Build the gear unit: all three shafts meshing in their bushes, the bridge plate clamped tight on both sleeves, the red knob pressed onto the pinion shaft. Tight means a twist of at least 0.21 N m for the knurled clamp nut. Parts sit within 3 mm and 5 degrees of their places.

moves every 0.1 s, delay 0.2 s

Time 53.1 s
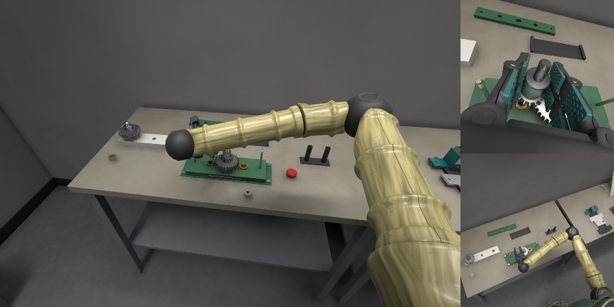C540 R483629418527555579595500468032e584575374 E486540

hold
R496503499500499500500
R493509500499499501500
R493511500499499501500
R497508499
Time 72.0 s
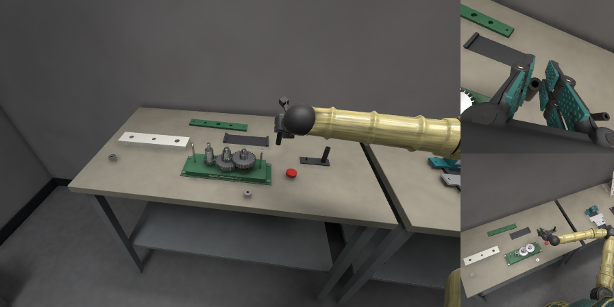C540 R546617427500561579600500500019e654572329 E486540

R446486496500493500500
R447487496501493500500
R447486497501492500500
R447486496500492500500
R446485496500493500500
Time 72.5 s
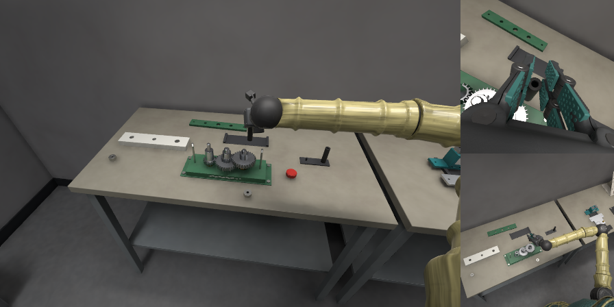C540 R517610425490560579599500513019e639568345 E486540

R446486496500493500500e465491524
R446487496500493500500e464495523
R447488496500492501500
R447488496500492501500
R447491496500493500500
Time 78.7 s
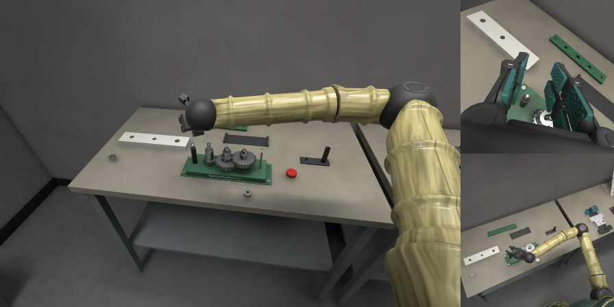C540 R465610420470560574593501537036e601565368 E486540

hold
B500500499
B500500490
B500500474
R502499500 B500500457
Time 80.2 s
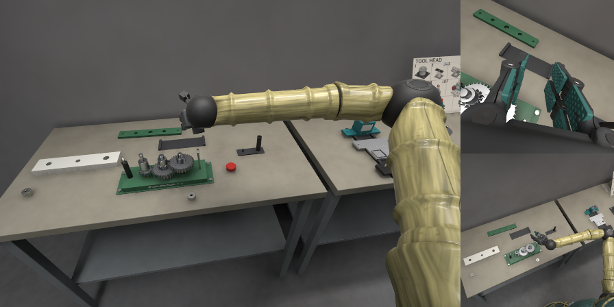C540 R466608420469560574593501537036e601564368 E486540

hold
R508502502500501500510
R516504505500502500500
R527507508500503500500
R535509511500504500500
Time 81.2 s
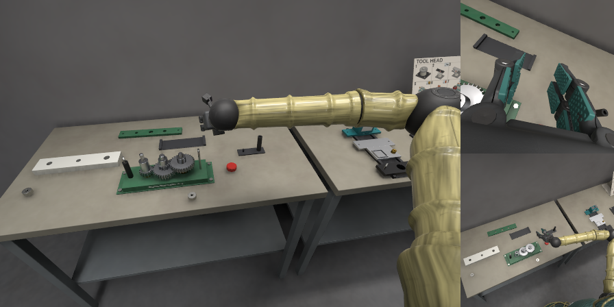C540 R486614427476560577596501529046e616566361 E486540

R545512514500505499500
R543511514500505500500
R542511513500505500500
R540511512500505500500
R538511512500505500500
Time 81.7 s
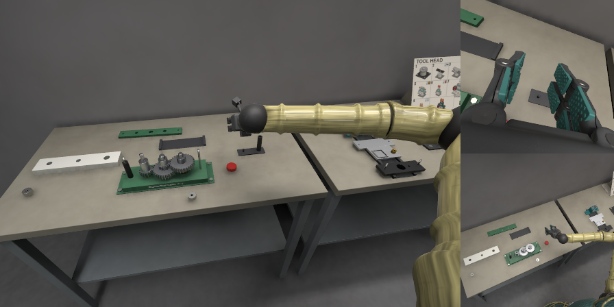C540 R510620434484559579598500520046e632571351 E486540

R534511511500505500500e515509487
R530511509501504499500
R522510506501503499500
R514506504500502500500
R506503502
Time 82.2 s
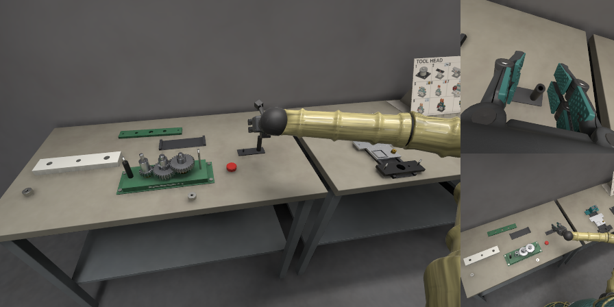C540 R530627441491559580599500512046e641574343 E486540

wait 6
R499500499
hold
hold
R499499500
R498503502
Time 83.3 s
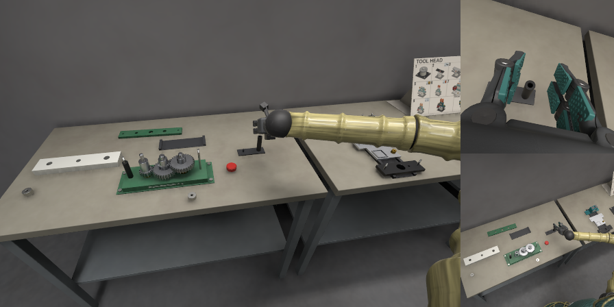C540 R534629442492559580600500510046e643575342 E486540

R497510506
R497517508
R498520508
R498519505
R499515502
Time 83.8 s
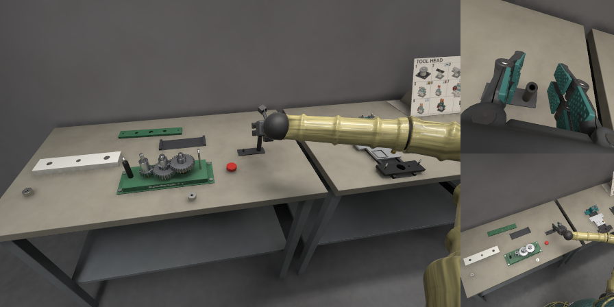C540 R533634444492559580600500510046e641576344 E486540

R499510499
R500505499
hold
hold
R499499499
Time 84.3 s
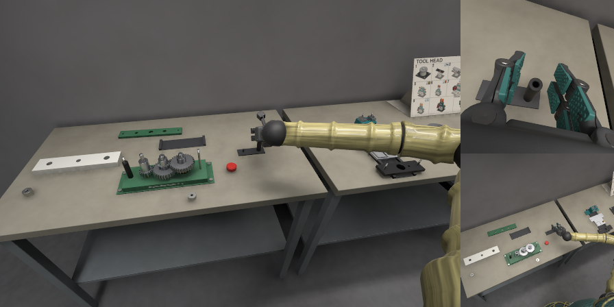C540 R533640445492559580600500510046e640579345 E486540

R499499499500500500460
R499499500500500500460
R500499500500500500460
R500500499500500500468
hold
hold
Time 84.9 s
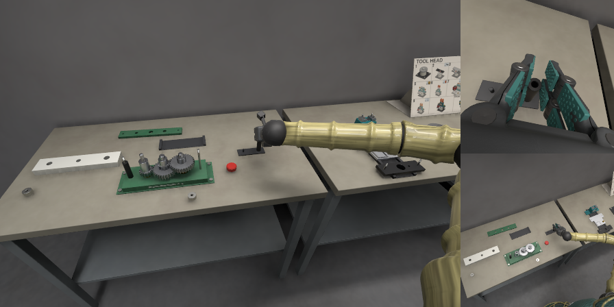C540 R533640445492559580600500510019e640579345 E486540

R499495500
R499485500
R499476500
R499472499
R492472496500499500500
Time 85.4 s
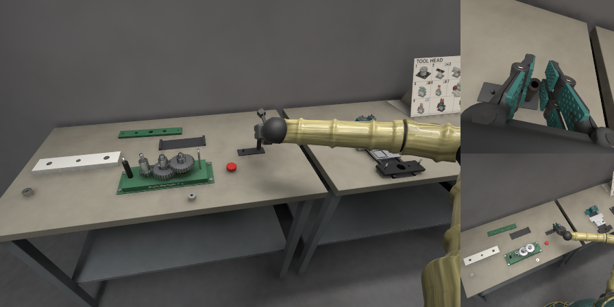C540 R532636445492559580600500510019e640578345 E486540

R480474490500497500500e497494503
R467474483501495500500
R459476479500493499500
R455475477500493500500
R454476476500493500500
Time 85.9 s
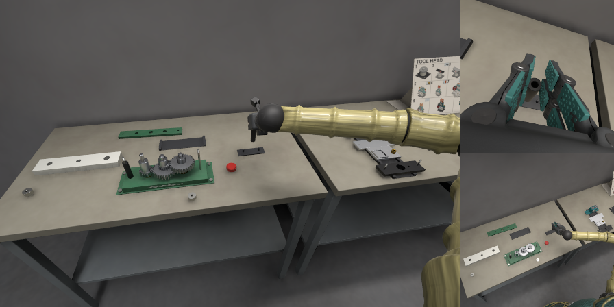C540 R523622440487559580599500515019e638573346 E486540

R454477476500492500500
R454477477500492500500e478489515
R454476476500492500500e477490515
R454477476500492500500
R454478476500492500500
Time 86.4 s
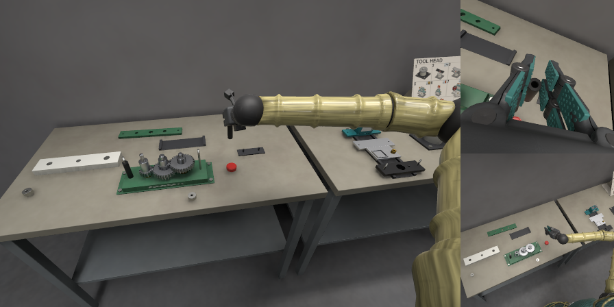C540 R498609428477559577596500529019e628566353 E486540

R453480476500492500500
R455487477500493500500
R460497479500493500500e472499514
R471507484500495500500e480506511
R485513492500497500500e491507506
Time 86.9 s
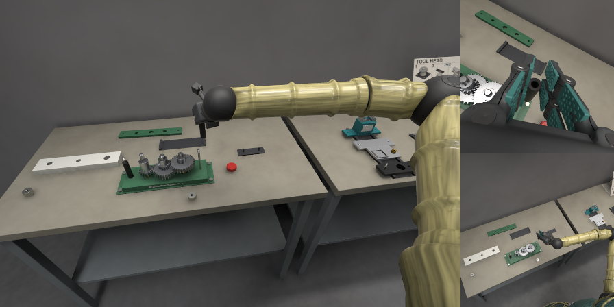C540 R474600415466559574591500542019e613559362 E486540

R495512498
R499506499
R499501499
hold
R500500500
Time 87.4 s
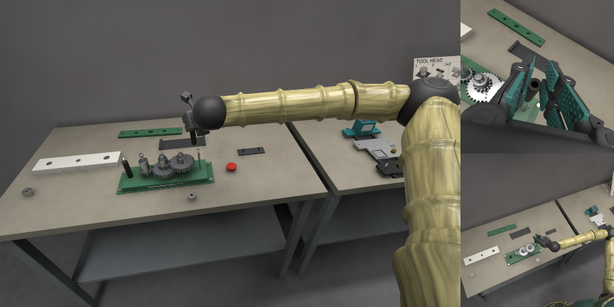C540 R468605412464559572589500545019e608561365 E486540

hold
R501499500
R501500500
R501500500
hold
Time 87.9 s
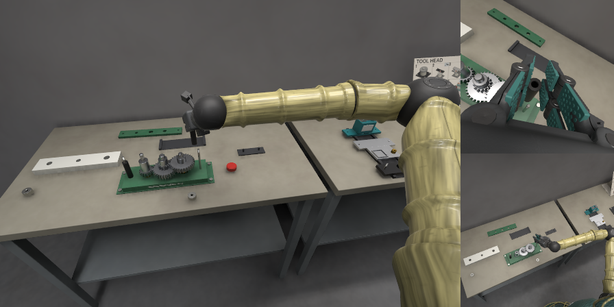C540 R468605412464559572589500545019e608561365 E486540

hold
hold
R505505497
R510510494
R509512495500500501500
R504511498
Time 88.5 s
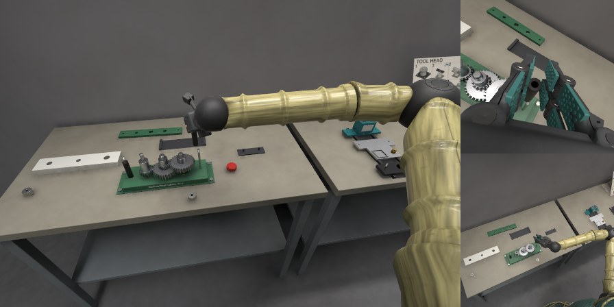C540 R470606411464559572589499545019e609562364 E486540

R499511499
R499509499
R500505500
hold
hold
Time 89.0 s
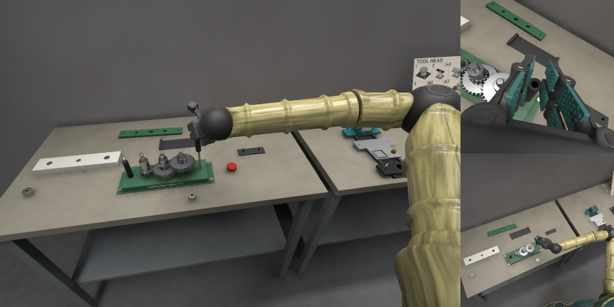C540 R472612410463559572589500545019e611565363 E486540

R499500499
hold
hold
hold
R499499499
hold
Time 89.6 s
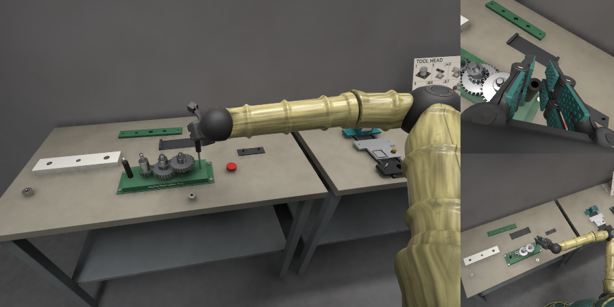C540 R472612410463559572589500545019e611565364 E486540

hold
R499500500
hold
R499504500
R500511499
R500519499
R499525500
R499529500
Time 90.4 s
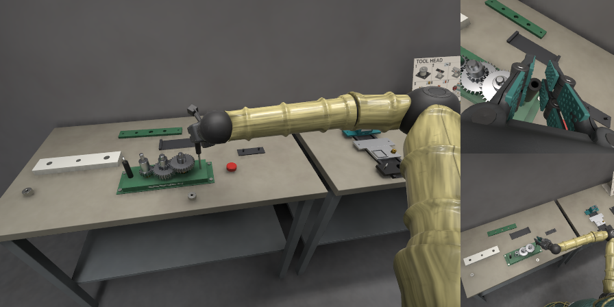C540 R472615410463559572589500545019e611566364 E486540

R499530499
R499528499
R499524500
R499519499e499515501
R499514499
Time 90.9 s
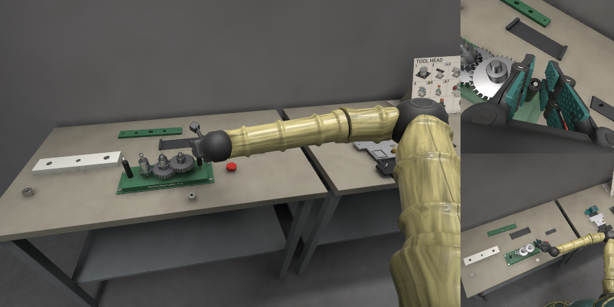C540 R471630410463559572589500545019e610574365 E486540

R498508500
R498503499
hold
hold
R498502500500500500517
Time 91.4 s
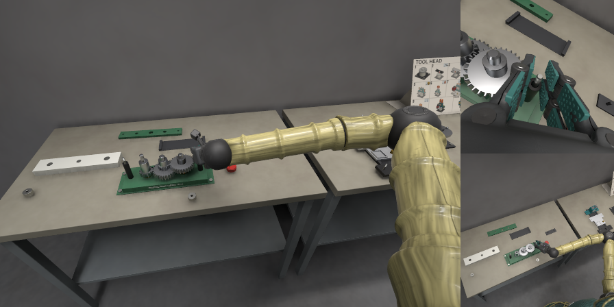C540 R471636410464558573589500545019e609579365 E486540

hold
R498502500
R501500500
R502499500
hold
hold
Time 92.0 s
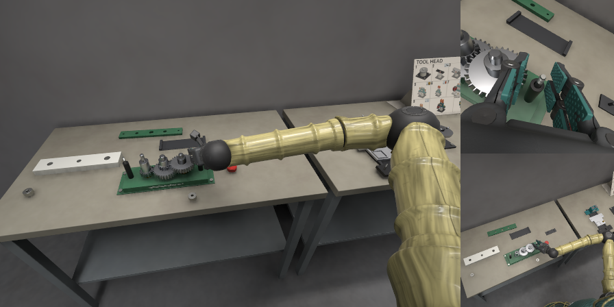C540 R471636410463558572589500545036e609579365 E486540

hold
R500490500
R500479500
R499467499
R499460499
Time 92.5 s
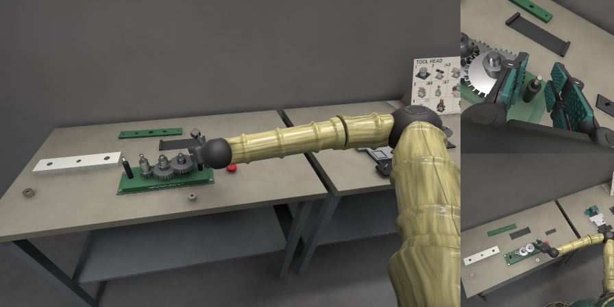C540 R472634410463558573589500545036e609578365 E486540

R499457499
R500461500
R500470500e503485497
R499479500e502491498
R499489500e501495499
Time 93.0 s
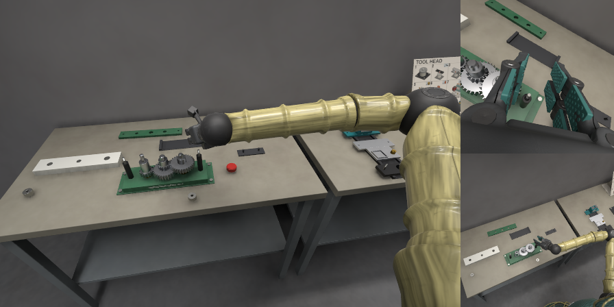C540 R472613410463558572589500545036e611567364 E486540

Re501498500
hold
hold
R499501500
B506500508
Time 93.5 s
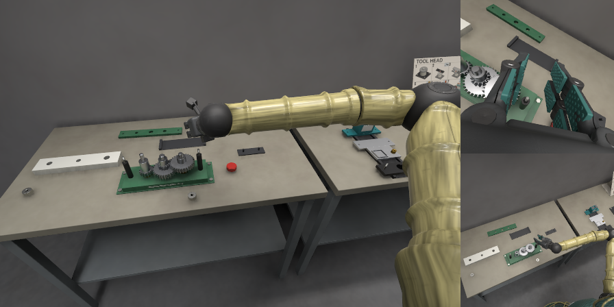C540 R471609410463558572589500545036e611563363 E486540

B517500523
R497502502 B528501540
R496503503 B537502554
R496501501 B544502562
B548503566
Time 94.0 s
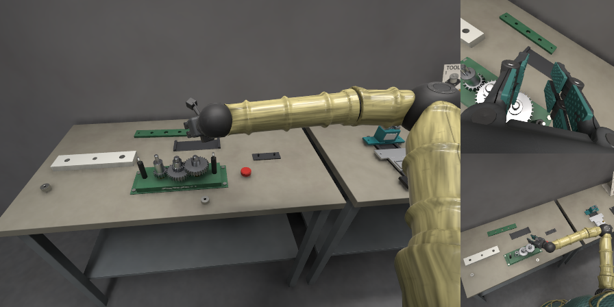C540 R471609410463558572589500545036e614564359 E486540

R498500499500499500500 B549503569
R498501500 B546503564
B540502555
B531501543
R502497497500500500500 B520501528
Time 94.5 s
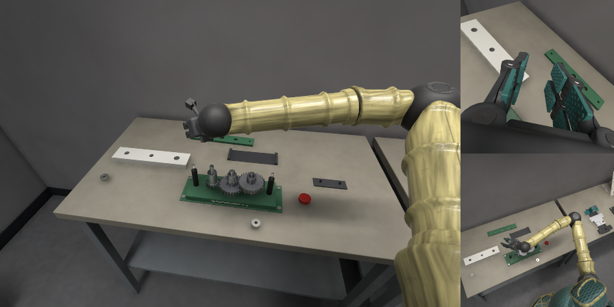C540 R471609410463559572589500546036e614563358 E486540

hold
R503498498
hold
hold
hold
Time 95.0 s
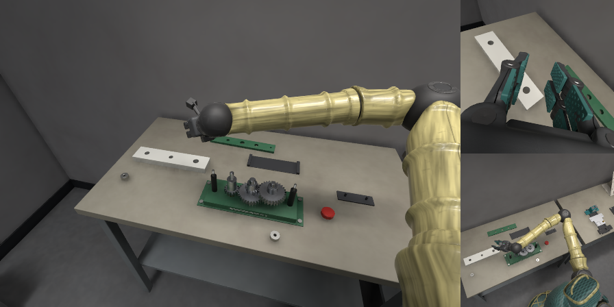C540 R471608410463559572589500546036e611563364 E486540

hold
hold
hold
R499500500
hold
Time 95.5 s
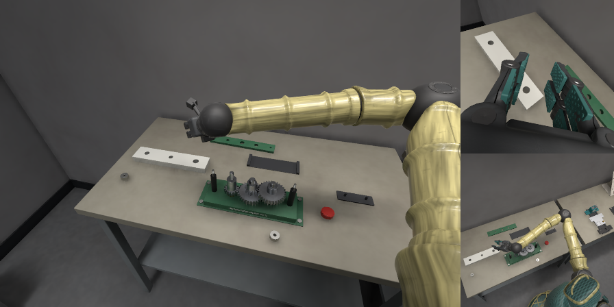C540 R471609410463559572589500546036e611563364 E486540

R501501501500499499540
R506505506498497497500
R512510512495495495500
R519514519493492492500
R523517523492490490500
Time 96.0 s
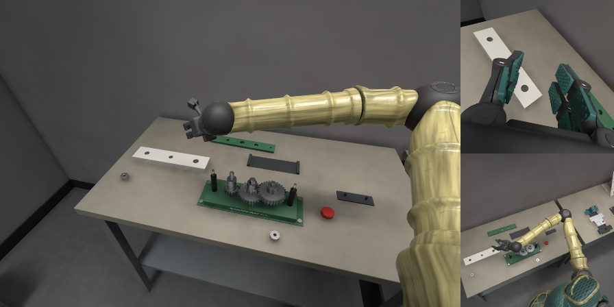C540 R473610412462561569587498549062e612563363 E486540

R524518524491489489500
R525518524490489489500e507497495
R524518524490489489500
R524519523491489488500
R524518523491489488500
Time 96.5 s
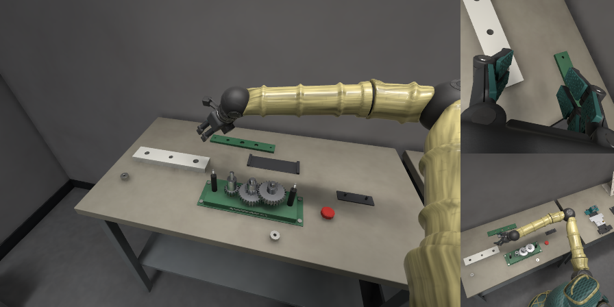C540 R485620424464578551575492565076e618560359 E486540

R523519523491489488500
R523518523491489488500
R524519524491490488500e488507508
R525518524491490489500e486507509
R525519523491489488500e484505509
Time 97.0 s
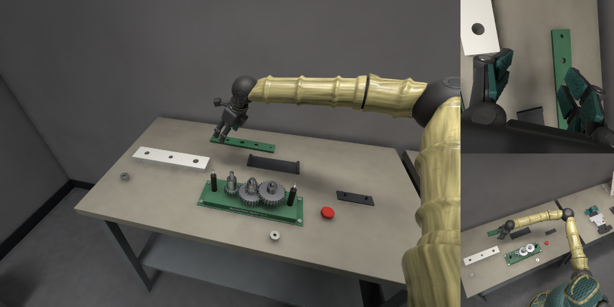C540 R498630437474592530558491581076e616559360 E486540

R524518524491489488500
R524519524491489488500
R523519523491490489500
R522517521492491489500
R517513516495493491500
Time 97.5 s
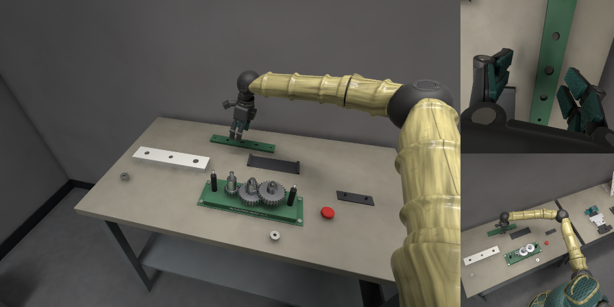C540 R512641450489599508538496592076e606563365 E486540

R510509511497495494500
R504504505
R501500501
R500499500500500499500
hold
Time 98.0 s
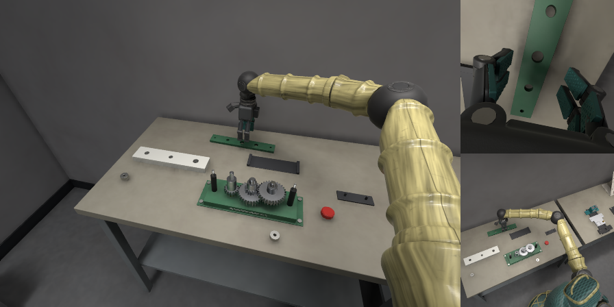C540 R518646456499600500529500596076e597566369 E486540

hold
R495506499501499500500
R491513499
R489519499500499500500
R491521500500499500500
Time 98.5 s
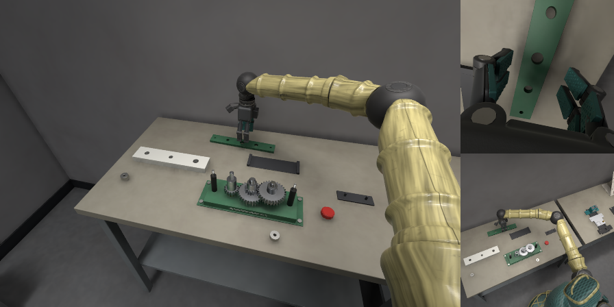C540 R517648456500600500528500596076e596566370 E486540

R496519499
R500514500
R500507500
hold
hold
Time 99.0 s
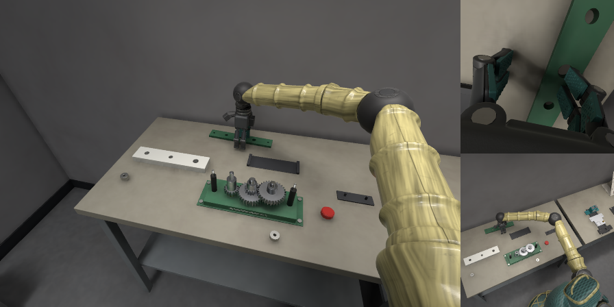C540 R514657456500600500527500596076e593570371 E486540

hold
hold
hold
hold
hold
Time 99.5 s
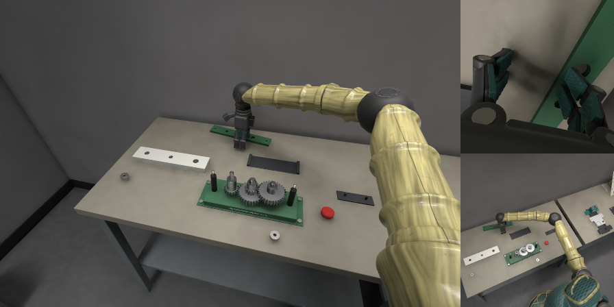C540 R514657457500600501527499596077e593570371 E486540

R500492500
R499483503499501500500
R498474515500504500500
R496472527500507500500
R495477533500508500500
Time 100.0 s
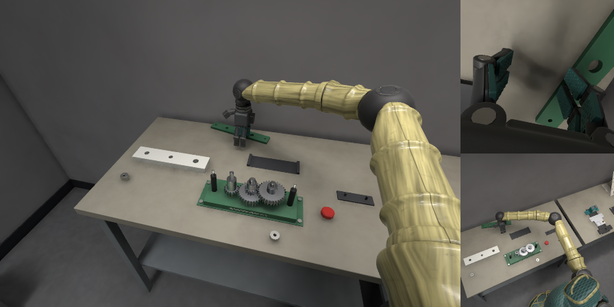C540 R514653457500600500528499596076e593569371 E486540

R495487531500508500500
R497497524500507500500
R498504516500504500500
R499504508501502500500
R499501502
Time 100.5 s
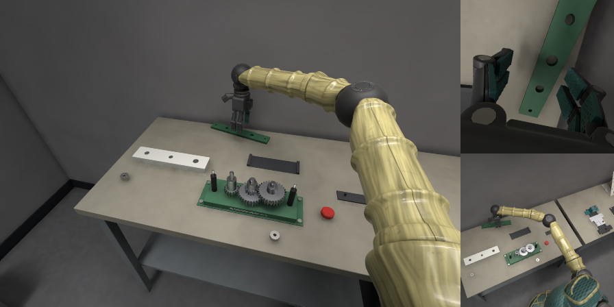C540 R513645472500600499541501591076e579568375 E486540

hold
hold
R499507505
R498514510500501500500
R498520511500502500500
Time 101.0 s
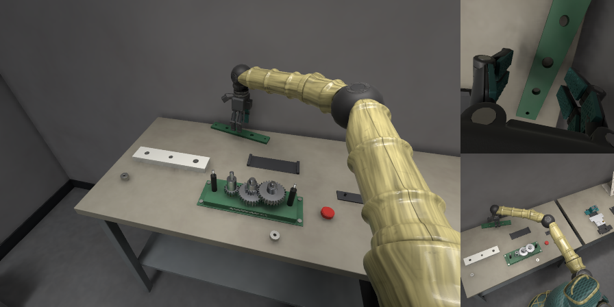C540 R512646474500600500542500591076e577569375 E486540

R498521508
R499518504
R499514501
R499507500
hold
